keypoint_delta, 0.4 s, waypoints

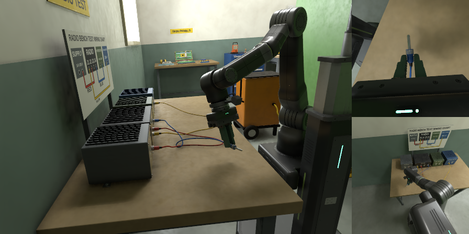R 169 352 694, 21 94 -27, -80 0 -60, 15. Base. Camera 414, -2 33 94, 100 6 0

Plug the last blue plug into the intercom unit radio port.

R506443540459499469476499503 B500500500
